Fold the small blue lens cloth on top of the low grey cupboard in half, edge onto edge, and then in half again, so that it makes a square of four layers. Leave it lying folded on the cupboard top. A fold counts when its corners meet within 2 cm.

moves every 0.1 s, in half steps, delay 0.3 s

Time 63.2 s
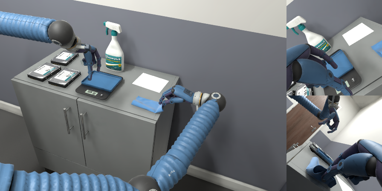C537 R529665454437573526433431528000t517530644i516544643m507537568r491536558e508667342 L453636462519598493465501406037t516496644i515422642m506466580r491469570e313592476

R460472515488502471500e511474501
R453478516488500471500
R449480519488500471500
R447488519488500471500
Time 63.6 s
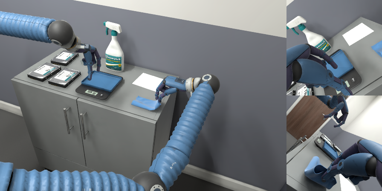C537 R523661457455587518420451534000t517530644i516544643m507537568r491536558e511661341 L453636462519598493465500406037t516496644i515422642m506466580r491469570e313592476

R446492521488500471500
R448498522488500471500
R449502520488500471500
R451506519489500469500
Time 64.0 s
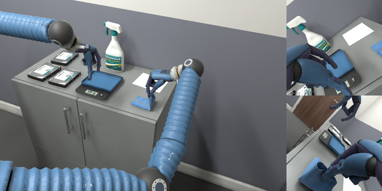C537 R513659461475596510411473537000t517530644i516544643m507537568r491536558e512657343 L453636462519598493465500406037t516496644i515422642m506466580r491469570e313592476

R453512516489500469500
R459516514488500471500
R464518513488500471500
R468520513488500471500e496488525
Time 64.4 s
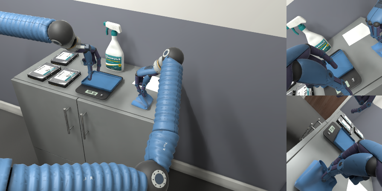C537 R504662464498600501408498538000t517530644i516544643m507537568r491536558e511655347 L453636462519598493465501406037t516496644i515422642m506466580r491469570e314592476

R475520509488500471500
R481522506488500471500
R486520504489500474500
R490510502493500483500
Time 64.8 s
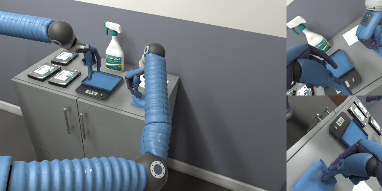C537 R499667467519598492410521538000t517530644i516544644m507537568r491536558e511652352 L453636462519598493465501406037t516496644i515422642m506466580r491469570e314592476

hold
hold
R498496499
R498496499
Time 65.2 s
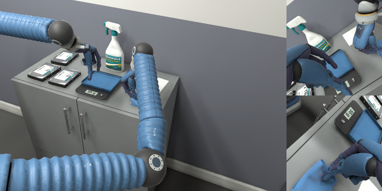C537 R498671467532594487413535536000t517530644i516544644m507537568r491536558e510652355 L453636462519598493465501407037t516496644i515422642m506466580r491469570e314592476

hold
hold
R498498499
hold
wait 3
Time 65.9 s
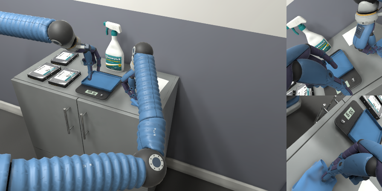C537 R498671467532594487413534536000t517530644i516544644m507537568r491536558e510652355 L453636462519598493465501406037t516496644i515422642m506466580r491469570e314592476

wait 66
R500492500
R501490503
R502494505
R501500507
hold
